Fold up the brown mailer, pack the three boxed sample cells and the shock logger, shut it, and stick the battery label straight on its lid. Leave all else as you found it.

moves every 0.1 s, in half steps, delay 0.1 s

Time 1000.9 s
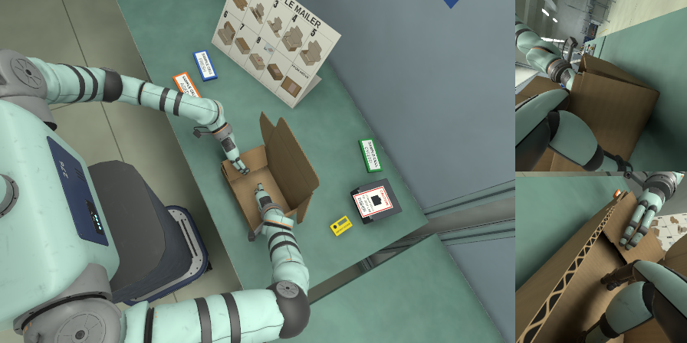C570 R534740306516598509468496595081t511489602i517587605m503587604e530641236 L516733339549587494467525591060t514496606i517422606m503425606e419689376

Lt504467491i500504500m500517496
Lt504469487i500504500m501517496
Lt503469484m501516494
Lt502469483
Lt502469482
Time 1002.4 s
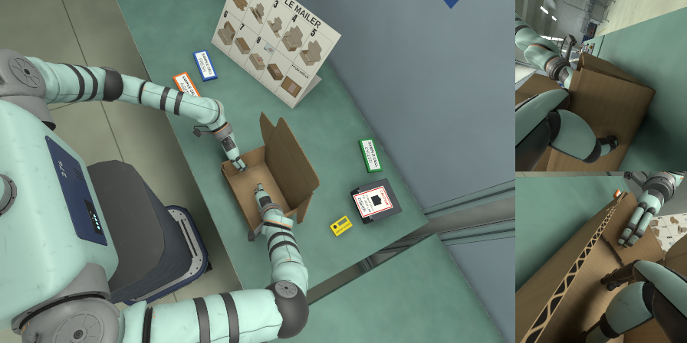C570 R534740306516598509468496595081t510488602i517587605m503587605e530641236 L516734340547588494465525591024t515469603i517429606m504437604e420688376

hold
hold
hold
Lt497505500i500503500
Lt497508500i500505500
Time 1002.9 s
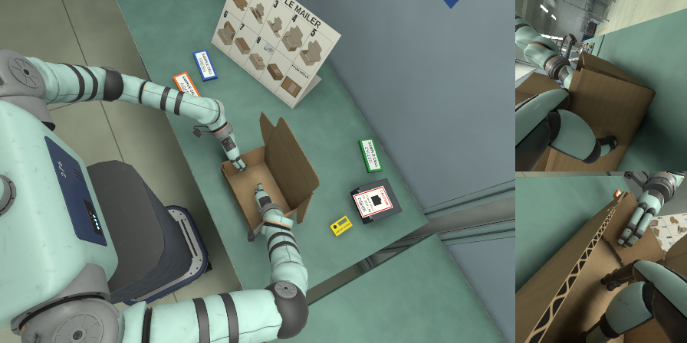C570 R534740306516598509468496595081t510488602i517587605m502587605e530641236 L515734340546588494465524590024t514470603i517429606m504438604e420688376

Lt497509499
Lm500509496
Lt499500499m500507496
Lt500495501m500507496
Lm500507495
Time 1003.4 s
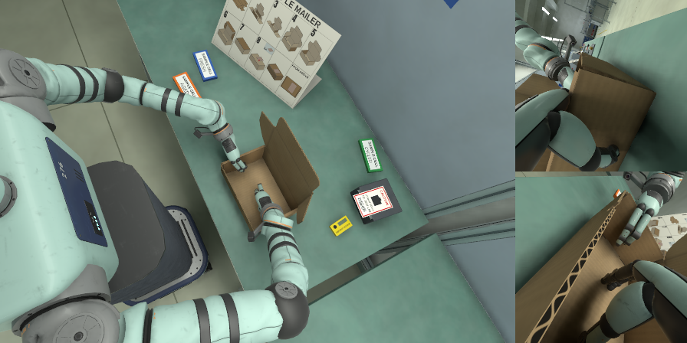C570 R534740306516598509468496595081t510489602i517587605m502588604e530641236 L516734339547588493466525591024t511479602i517434606m504451599e420688375

Lt501494501m500508495
Lt502491499m500509494
Lt503488497m501510493
Lt505485496
Lt505483495
